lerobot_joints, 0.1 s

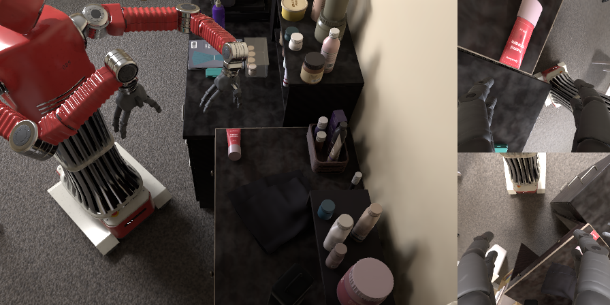R joints 97 -2 -66 80 -92 114 172, 463 90 288, 0 0 -100, 0 100 0, 126, tips 18 -74 147, 18 74 147, -18 74 147, -18 -74 147. L joints 64 64 -49 86 -86 97 -93, 517 420 127, -1 -31 -95, -37 -88 29, 126, tips 18 74 147, 18 -74 147, -18 -74 147, -18 74 147. Torso joints 397. Camera 1248 -284 1300, -39 40 -83, 72 70 0
{"right_j1.pos": 97.1, "right_j2.pos": -2.0, "right_j3.pos": -65.7, "right_j4.pos": 80.2, "right_j5.pos": -91.6, "right_j6.pos": 114.3, "right_j7.pos": 172.4, "right_grip.pos": 100, "right_thumb_x.pos": 18.4, "right_thumb_y.pos": -73.8, "right_thumb_z.pos": 146.7, "right_index_x.pos": 18.4, "right_index_y.pos": 73.6, "right_index_z.pos": 146.7, "right_middle_x.pos": -18.4, "right_middle_y.pos": 73.6, "right_middle_z.pos": 146.7, "right_ring_x.pos": -18.4, "right_ring_y.pos": -73.6, "right_ring_z.pos": 146.7, "left_j1.pos": 64.1, "left_j2.pos": 64.1, "left_j3.pos": -49.0, "left_j4.pos": 86.0, "left_j5.pos": -86.5, "left_j6.pos": 97.2, "left_j7.pos": -92.9, "left_grip.pos": 100, "left_thumb_x.pos": 18.4, "left_thumb_y.pos": 74.0, "left_thumb_z.pos": 146.6, "left_index_x.pos": 18.4, "left_index_y.pos": -74.1, "left_index_z.pos": 146.5, "left_middle_x.pos": -18.4, "left_middle_y.pos": -74.1, "left_middle_z.pos": 146.5, "left_ring_x.pos": -18.4, "left_ring_y.pos": 74.1, "left_ring_z.pos": 146.5, "t1.pos": 397.0}

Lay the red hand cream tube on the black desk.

{"right_j1.pos": 97.5, "right_j2.pos": -2.1, "right_j3.pos": -65.5, "right_j4.pos": 80.1, "right_j5.pos": -91.4, "right_j6.pos": 114.5, "right_j7.pos": 172.5, "right_grip.pos": 100, "right_thumb_x.pos": 18.4, "right_thumb_y.pos": -73.8, "right_thumb_z.pos": 146.7, "right_index_x.pos": 18.4, "right_index_y.pos": 73.6, "right_index_z.pos": 146.7, "right_middle_x.pos": -18.4, "right_middle_y.pos": 73.6, "right_middle_z.pos": 146.7, "right_ring_x.pos": -18.4, "right_ring_y.pos": -73.6, "right_ring_z.pos": 146.7, "left_j1.pos": 72.1, "left_j2.pos": 58.5, "left_j3.pos": -58.3, "left_j4.pos": 80.6, "left_j5.pos": -89.0, "left_j6.pos": 96.3, "left_j7.pos": -98.6, "left_grip.pos": 100, "left_thumb_x.pos": 18.4, "left_thumb_y.pos": 74.0, "left_thumb_z.pos": 146.6, "left_index_x.pos": 18.4, "left_index_y.pos": -74.1, "left_index_z.pos": 146.5, "left_middle_x.pos": -18.4, "left_middle_y.pos": -74.1, "left_middle_z.pos": 146.5, "left_ring_x.pos": -18.4, "left_ring_y.pos": 74.1, "left_ring_z.pos": 146.5, "t1.pos": 394.2}
